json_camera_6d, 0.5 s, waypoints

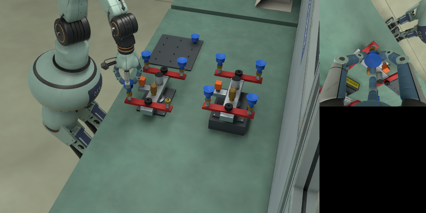R -119 -90 1714, 1 75 66, -3 -66 75, 33, tips 0 -23 146, 21 13 146, -21 13 146. Base. Camera 1230, -1 -75 -66
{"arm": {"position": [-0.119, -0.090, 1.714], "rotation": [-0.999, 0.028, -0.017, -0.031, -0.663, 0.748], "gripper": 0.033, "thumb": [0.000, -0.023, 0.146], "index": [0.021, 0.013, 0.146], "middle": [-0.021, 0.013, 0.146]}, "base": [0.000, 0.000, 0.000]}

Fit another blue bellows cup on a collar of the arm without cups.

{"arm": {"position": [-0.119, -0.084, 1.719], "rotation": [-0.999, 0.028, -0.017, -0.031, -0.663, 0.748], "gripper": 0.018, "thumb": [0.000, -0.004, 0.136], "index": [-0.005, -0.001, 0.131], "middle": [0.005, -0.003, 0.131]}, "base": [0.000, 0.000, 0.000]}
